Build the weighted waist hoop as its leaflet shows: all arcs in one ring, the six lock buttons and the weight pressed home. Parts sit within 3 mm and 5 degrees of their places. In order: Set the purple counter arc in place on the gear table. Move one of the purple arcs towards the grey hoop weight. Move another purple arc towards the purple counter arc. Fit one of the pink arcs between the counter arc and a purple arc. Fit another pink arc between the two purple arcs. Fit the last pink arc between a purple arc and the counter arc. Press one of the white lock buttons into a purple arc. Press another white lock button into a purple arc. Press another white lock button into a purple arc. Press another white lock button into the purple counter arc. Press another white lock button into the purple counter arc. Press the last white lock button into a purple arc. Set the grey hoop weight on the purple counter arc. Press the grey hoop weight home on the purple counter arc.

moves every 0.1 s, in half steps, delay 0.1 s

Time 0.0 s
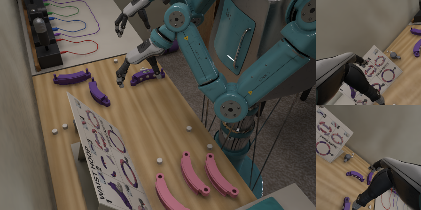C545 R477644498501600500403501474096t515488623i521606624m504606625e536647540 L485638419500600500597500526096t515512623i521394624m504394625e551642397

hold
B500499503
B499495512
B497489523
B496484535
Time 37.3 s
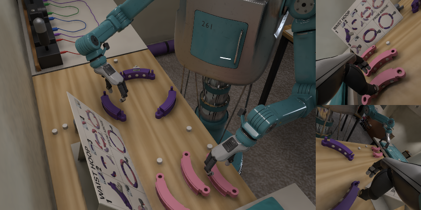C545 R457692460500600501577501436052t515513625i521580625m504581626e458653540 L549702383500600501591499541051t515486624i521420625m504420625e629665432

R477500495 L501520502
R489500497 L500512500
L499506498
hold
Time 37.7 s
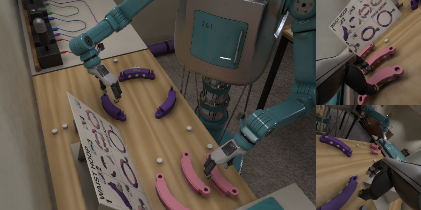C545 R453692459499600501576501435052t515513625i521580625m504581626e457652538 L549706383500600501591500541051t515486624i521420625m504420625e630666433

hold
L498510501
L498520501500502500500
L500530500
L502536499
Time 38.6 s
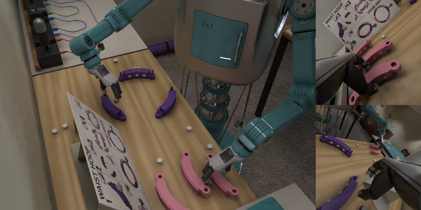C545 R453692459499600501576502435052t515513625i521580625m504581626e457652538 L549715383500600501592499540051t515486624i521420625m504420625e628667435

L500506500
hold
L500500500
hold
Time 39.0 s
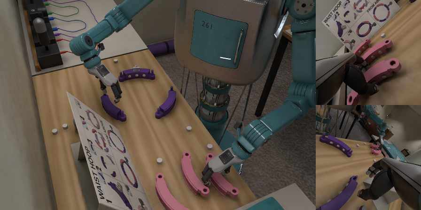C545 R453692459499600501576502435052t515513625i521580625m504581626e457652538 L549716383500600501592500540051t515486624i521420625m504420625e628667435

hold
Lt500495500i500505500m500504500
hold
Lt500495500m500504500
Lt500496500i500504500m500504500
Lt500496500i500504500m500504500
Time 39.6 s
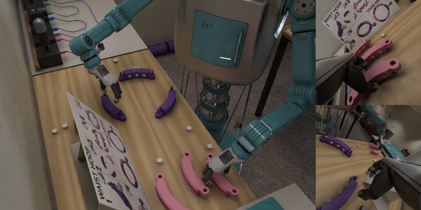C545 R453692459499600501576502435052t515513625i521580625m504581626e457652538 L549716383500600501592500540042t515482624i521425625m504424625e628667435

Li500504500m500504500
Lt500496500i500504500m500504500
Lt500496500i500504500m500504500
Lt500501500i500504500m500504500
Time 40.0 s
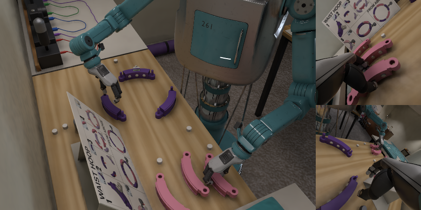C545 R453692459499600501576502435052t515513625i521580625m504581626e457652538 L549716383500600501592500540034t515479624i521430625m504429625e628667435

Li500504500m500504500
Li500499500m500504500
Lm500504500
Lm500501500
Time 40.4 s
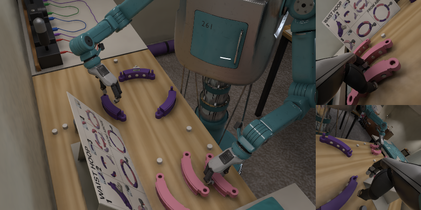C545 R453692459499600501576502435052t515513625i521580625m504581626e457652538 L549716383500600501592500540032t515480624i521432625m504433625e628667435

Lt501486498i500509498m500503499
Lt502473493i499519495m500507497
Lt504464488i499524492m500511496
Lm500511495
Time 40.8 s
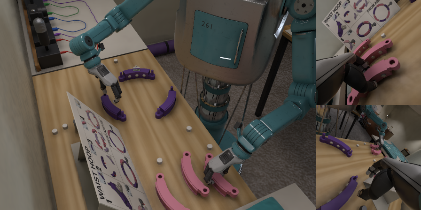C545 R453692459499600501576502435052t515513625i521580625m504581626e457652538 L549716383500600501592500540027t515477624i521434625m504434625e628667435

Lt504465487i499523491m501513495
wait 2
L500480500
L500458500
L500432500
L495418504
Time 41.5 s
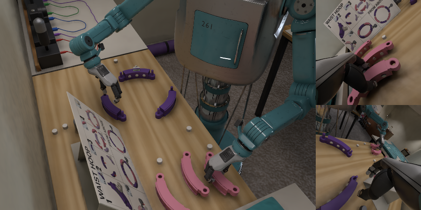C545 R453692459499600501576502435052t515513625i521580625m504581626e457652538 L549712383500600501592500540027t515477624i520435625m505435625e629667434

L471428516
L447452530500502500500
L430476544
L425490548500502500500
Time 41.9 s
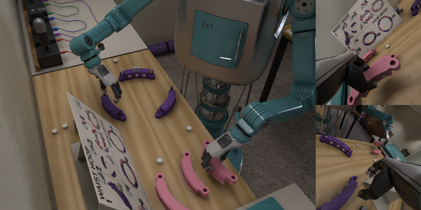C545 R453692459499600501576502435052t515513625i521580625m504581626e457652538 L545699385500600500592500540027t515477624i520435625m505435625e626666431

L421498549502504499500
L418498546500504500500
L419500548e439500505
L421500549500502500500e451490487
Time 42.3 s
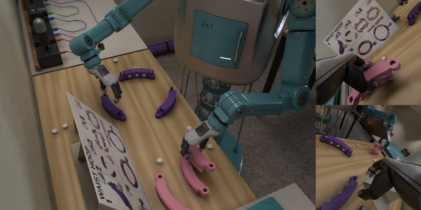C545 R453692459499600501576502435052t515513625i521580625m504581626e457652538 L527697396501600501593499538027t515477624i520435625m505435625e613668433

L422500551500504500500e458478470
L423500548e454478475
L423500548501502502500e442486498
L422500551501504502500
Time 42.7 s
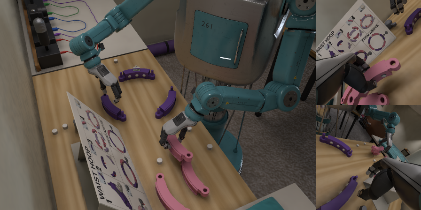C545 R453692459499600501576502435052t515513625i521580625m504581626e457652538 L512697405501600500593499536027t515477624i520435625m505435625e602664429

L420498552
L421498549500502500500t503465487i500522492m500512496e432482516
L433498541500502500500e445476499
L451498531e461476490
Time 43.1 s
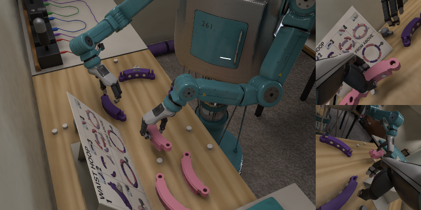C545 R453692459499600501576502435052t515513625i521580625m504581626e457652538 L494697417501600501594499534027t515477624i521435625m505435625e588661433

L469500521501502502500e476482491
L483500512e487486494
L493500504e494494496
hold
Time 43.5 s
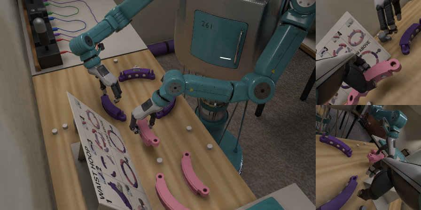C545 R453692459499600501576502435052t515513625i521580625m504581626e457652538 L486697422501600501594499533027t514477624i522435625m505434625e582657431

hold
hold
R500500500
B500500497
B500500489
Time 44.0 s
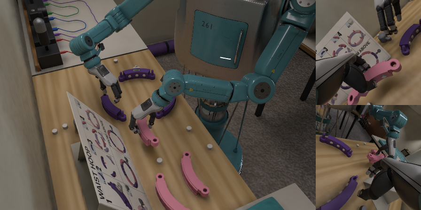C545 R453692459499600501576502435052t515513625i521580625m504581626e457652538 L486697422500600501594500533027t514477624i522435625m505434625e581657431

B500500478
B500500466
B500500456
B500500447
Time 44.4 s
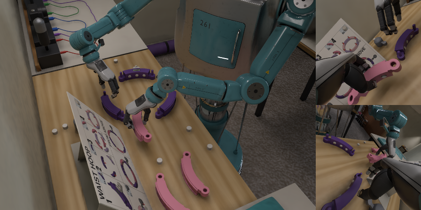C545 R449692469499600501570502429052t515513625i521580625m504581626e459652545 L479697429500600501597500526027t514477624i522435625m505434625e577657430

B500500438
B500500432
B500500427
Lt505465487m500512495 B500500424
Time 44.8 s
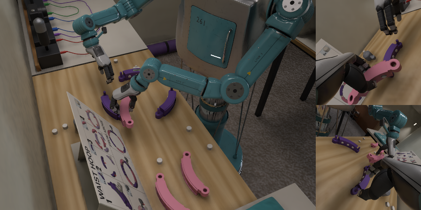C545 R444692493499600501555502417052t515513625i521580625m504581626e467652564 L465697448500600501600500506027t514477624i522435625m505434625e562657430

B500500423
B500500424
B500500427
B500500431
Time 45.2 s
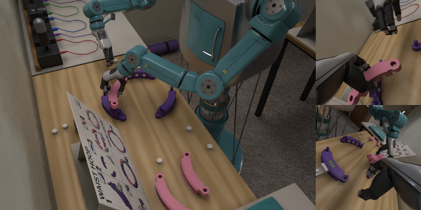C545 R443692523500600501534501406052t515513625i521580625m504581626e483652587 L454697475501600500599500483027t514477624i522435625m504434625e544657435

B500500437
B500500444
B500500453
B500500463
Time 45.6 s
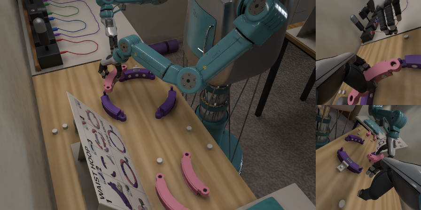C545 R448692546500600501516501401052t515513625i521580625m504581626e500652602 L449697497501600500594500465027t515477624i522435625m504435625e530657441

B500500474
B500500486
hold
L500500500t506465487
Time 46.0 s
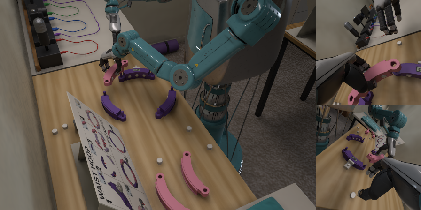C545 R451692554500600501509501400052t515513625i521580625m504581626e508652608 L449697505501600500591500459027t515477624i522435625m504435625e524657445

hold
hold
hold
L492506501499498498500
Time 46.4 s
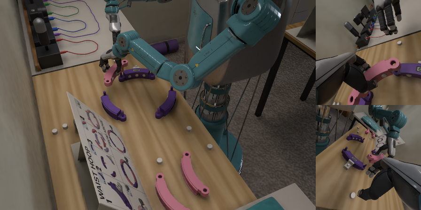C545 R451692554500600502510502400052t515513625i521580625m504581626e508652608 L449697505501600500591500459027t516477624i522435625m504435625e524657445

L482514502497496497500e480482511
L474524504496496493500e469472514
L472534505496496493500e468468517
L480534504e477478514
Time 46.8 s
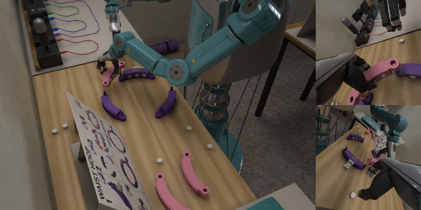C545 R451692554500600502510502400052t515513625i521580625m504581626e508652608 L445701505504600498592495461027t516477624i522435625m504435625e520654447

L492528501e489490506
L500520500500498500500e496496501
L500512500e495496497
L500506500500500500500e494494496
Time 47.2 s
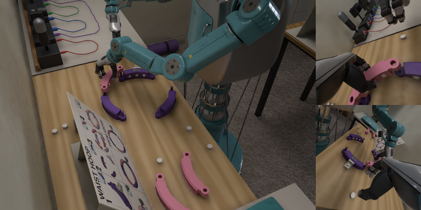C545 R451692554500600502510502400052t515513625i521580625m504581626e508652608 L443707506505600497593494463027t516477624i522435625m504435625e517651449

L499504498e494494494
hold
hold
hold
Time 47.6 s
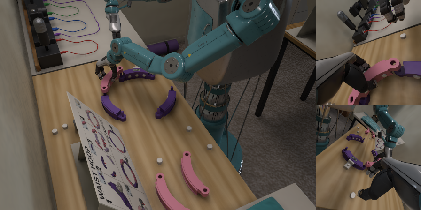C545 R451692554500600502510502400052t515513625i521580625m504581626e508652608 L443708506505600497592494462027t516477624i522435625m504435625e516650448

L500502500500504500500
L500504500500506500500e494492494
Le491488492
L499500498500504500500
Lt503464486
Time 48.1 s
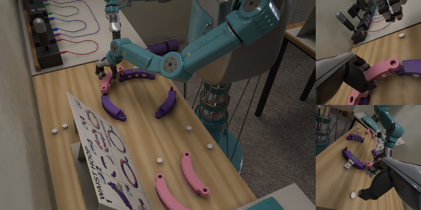C545 R451692554500600502510502400052t515513625i521580625m504581626e508652608 L443708506505600497591494460027t516477624i522435625m504435625e515648447

hold
hold
L500502500e493494498
L500504500e492492496
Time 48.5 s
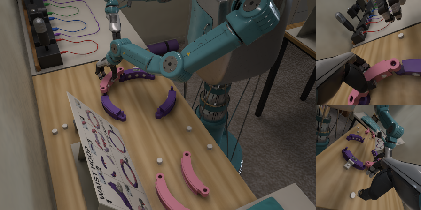C545 R451692554500600502510502400052t515513625i521580625m504581626e508652608 L443708506505600497591494458027t515477624i522435625m504435625e515648447

L500506500e492492496
L501506502e495494497
L500506500e496494499
L500508500e496494499
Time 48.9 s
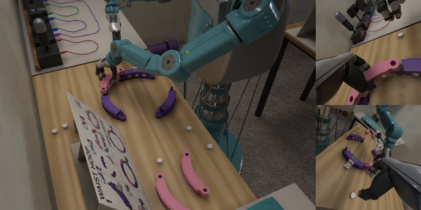C545 R451692554500600502510502400052t515513625i521580625m504581626e508652608 L443709506505600497591494459027t515477624i522435625m504435625e514647446

L500508500e494492500
L501508502e494494500
L501506502e496494499
Le495492497
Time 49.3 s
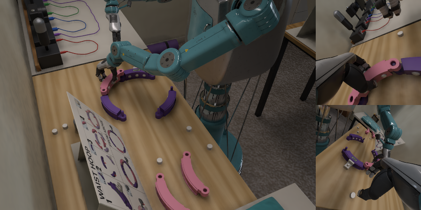C545 R451692554500600502510502400052t515513625i521580625m504581626e508652608 L443711506505600497591494459027t515477624i522435625m504435625e513645446

L500500500
L502500499e495492497
Le493494498
L500500500
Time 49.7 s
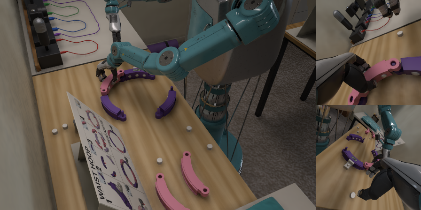C545 R451692554500600502510502400052t515513625i521580625m504581626e508652608 L443712506505600497591494459027t515477624i522435625m504435625e512644445

hold
hold
L500502500
L500504500
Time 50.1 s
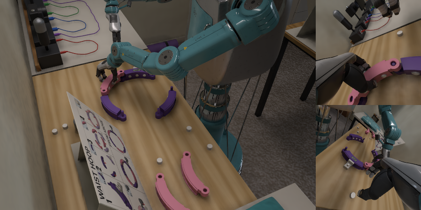C545 R451692554500600502510502400052t515513625i521580625m504581626e508652608 L443712506505600497591494459027t515477624i522435625m504435625e512644445

L500506500500498500500
L500508500
L500510500
L500510500
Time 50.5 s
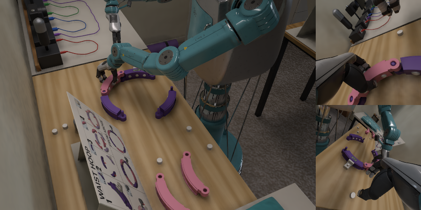C545 R451692554500600502510502400052t515513625i521580625m504581626e508652608 L443713506505600497591494459027t515477624i522435625m504435625e512644446

L500508500
L499508498500498500500
L499508498
L500506500
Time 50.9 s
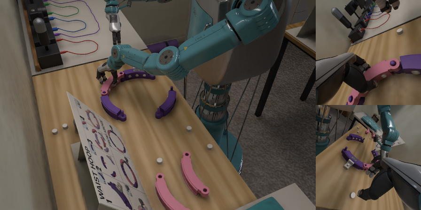C545 R451692554500600502510502400052t515513625i521580625m504581626e508652608 L443715506505600497591494459027t515477624i522435625m504435625e512645447

hold
hold
L500502500
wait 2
Lt502481495i498511497m500506498
Lt500501500i500501500m500501500
Li500499500m500499500
Lt500501500i501498500m500498500
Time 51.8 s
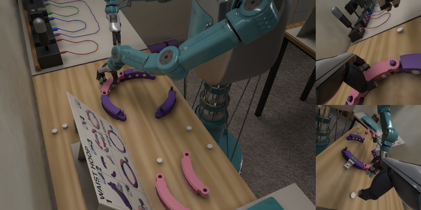C545 R451692554500600502510502400052t515513625i521580625m504581626e508652608 L443716506505600497591494460028t515478624i522435625m504434625e512645447

Lt500501500i500498500m500497500
Lt500501500i500497500m500497500
Lt500506499i500491500m500492500
Lt500506500i499490500m500491500
Lt500504500
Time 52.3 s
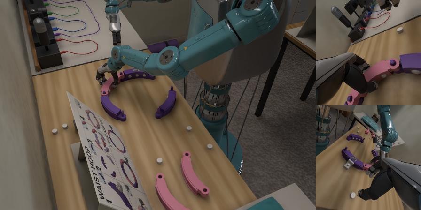C545 R451692554500600502510502400052t515513625i521580625m504581626e508652608 L443716506505600497591494460036t515481624i522430625m504430625e513645447

Lt500501500m500496500
hold
Lt501499500
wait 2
L500478500
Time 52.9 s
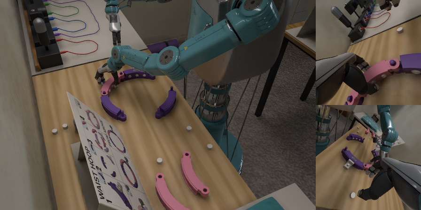C545 R451692554500600502510502400052t515513625i521580625m504581626e508652608 L443716506505600497591494460047t515485624i521422625m504422625e513645447

L502450499
L507424489500498500500e484472453
L517414475500496500500e487468435
L536438450500490500500e506486416
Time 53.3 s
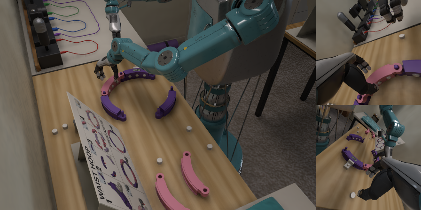C545 R451692554500600502510502400052t515513625i521580625m504581626e508652608 L444704504505600497592495461047t515485624i521422625m504422625e511642442

L556472427502484499500e529506404
L566494413503480501500e545516401
L567498409501480502500
L569500410500480500500
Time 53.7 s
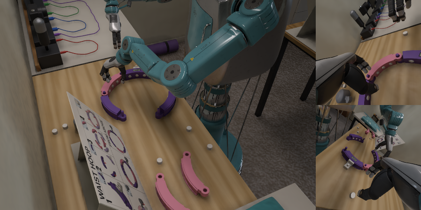C545 R451692554500600502510502400052t515513625i521580625m504581626e508652608 L455698489503600499596497472047t515485624i521422625m504422625e516642423

L569498410500480500500
L569498410501480502500
L569498410501480502500e571492422
L569500410500480500500
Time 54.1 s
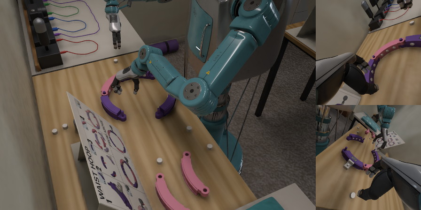C545 R451692554500600502510501400052t515513625i521580625m504581626e508652608 L470697470502600500599498486047t515485624i521422625m504422625e529644405

L565504409500482500500
L555504406500480500500
L547504400500480500500
L540504398500480500500e574460448
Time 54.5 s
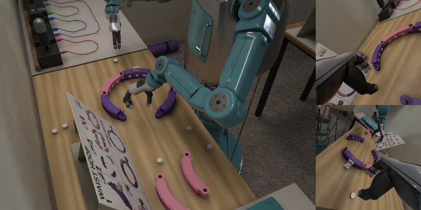C545 R451692554500600502510502400052t515513625i521580625m504581626e508652608 L482698450501600501600499500047t515485624i521422625m504422625e546641390

L538504397500480500500e571454453
L533502396500480500500e567454461
L531504395500480500500e565452466
L530504393500480500500
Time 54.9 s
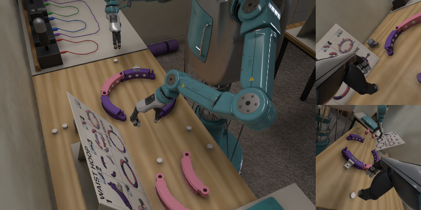C545 R451692554500600502510502400052t515513625i521580625m504581626e508652608 L490698428500600501599500515047t515485624i521422625m504422625e561632380

L532504393500480500500
L530502393500480500500
L528502394499480498500
L524502393497480499500
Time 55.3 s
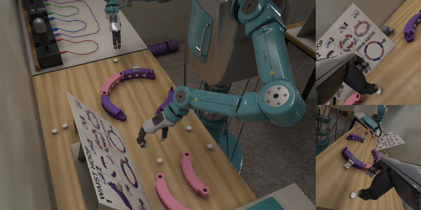C545 R451692554500600502510502400052t515513625i521580625m504581626e508652608 L496699406500600501596500529047t515485624i521422625m504422625e574621375

L526504393498480501500
L528504392500480500500
L530502393500480500500
L528502394500480500500
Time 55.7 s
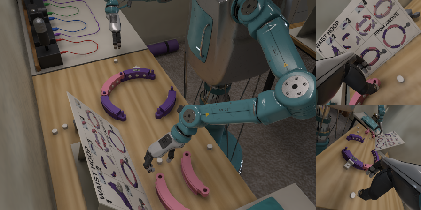C545 R451692554500600502510502400052t515513625i521580625m504581626e508652608 L501700383500600501590499543047t515485624i521422625m504422625e582613374

L526506399500482500500
L519520424500486500500
L512534454498490501500
L506536479
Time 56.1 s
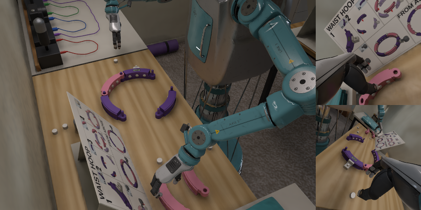C545 R451692554500600502510502400052t515513625i521580625m504581626e508652608 L506702364500600501585499553047t515485624i521422625m504422625e585609374

L502526493
L499512498
L500504500
hold
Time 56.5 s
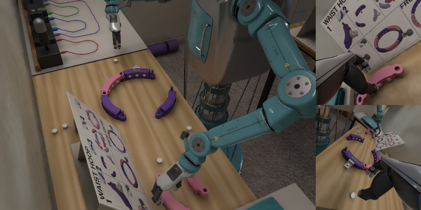C545 R451692554500600502510502400052t515513625i521580625m504581626e508652608 L507707362500600501584500554047t515485624i521422625m504422625e584612374

hold
L500514500
L499528498
L499536498
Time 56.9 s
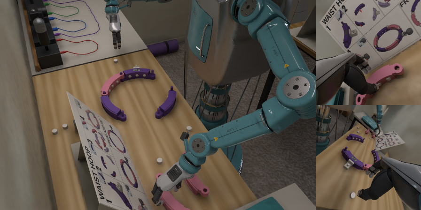C545 R451692554500600502510502400052t515513625i521580625m504581626e508652608 L507709362500600500584500554047t515485624i521422625m504422625e583613374

L499536498
L500528500
L501516502
L501506502
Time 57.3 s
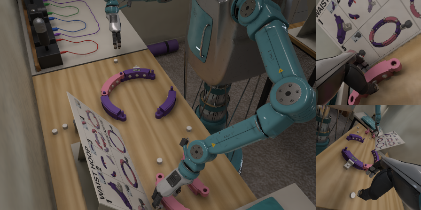C545 R451692554500600502510502400052t515513625i521580625m504581626e508652608 L507716362500600501584500554047t515485624i521422625m504422625e581618375

L500502500
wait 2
Lt500497500i500502500m500503500
Lt500495500i500505500m500505500
hold
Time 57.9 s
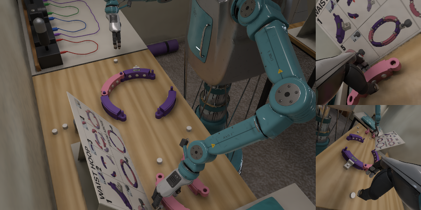C545 R451692554500600502510502400052t515513625i521580625m504581626e508652608 L507716362500600500584500554047t515484624i521422625m504423625e581618375

Lt500496500i500505500m500505500
Lt500496500i500505500m500505500
Lt500501500m500505500
Li500504500m500505500
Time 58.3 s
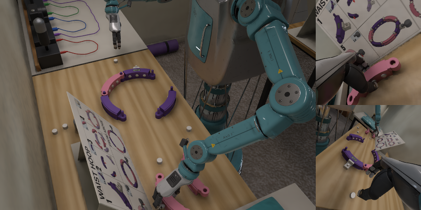C545 R451692554500600502510502400052t515513625i521580625m504581626e508652608 L507716362500600500584500554036t516480624i521429625m504429625e581618375

Li500504500m500505500
Li500504500m500505500
Li500505500m500505500
Li500505500m500499500
